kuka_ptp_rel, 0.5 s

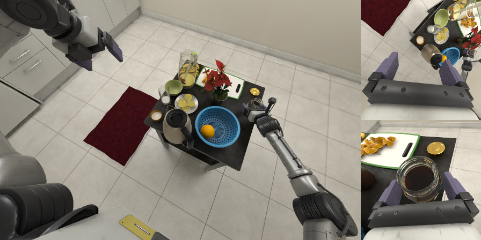R joints 53 28 -73 63 29 -15 -144, 734 -164 43, 80 38 -45, 43 -90 0, 94. L joints 96 80 -67 125 97 -99 -98, 402 386 407, 29 -4 -95, 56 -80 21, 94. Torso joints 280. Camera 214 28 687, 37 19 -91, 46 -89 0

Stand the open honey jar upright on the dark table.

R: PTP_REL {A1 -0.02, A2 0.07, A3 0.01, A4 0.20, A5 -0.07, A6 -0.10, A7 0.11}
R: GRIP(41.7)
